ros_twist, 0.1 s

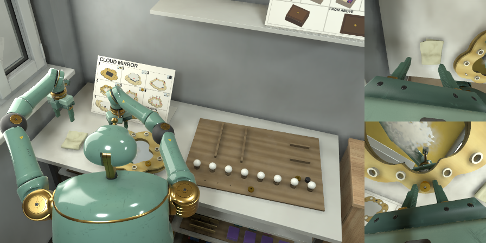R 664 21 50, 0 0 -100, -37 93 0, 38. L 674 269 141, 0 -1 -100, -46 -89 0, 70. Base. Camera -585 -162 1163, 76 -7 -65, -7 -100 2

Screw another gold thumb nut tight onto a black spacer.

right_twist: {linear: {x: 0.000, y: 0.000, z: 0.000}, angular: {x: 0.00, y: 0.00, z: 0.00}}
right_gripper: {position: 0.035}
left_twist: {linear: {x: 0.000, y: 0.000, z: 0.000}, angular: {x: 0.00, y: 0.00, z: 0.00}}
left_gripper: {position: 0.070}
cmd_vel: {linear: {x: 0.000, y: 0.000}, angular: {z: 0.00}}
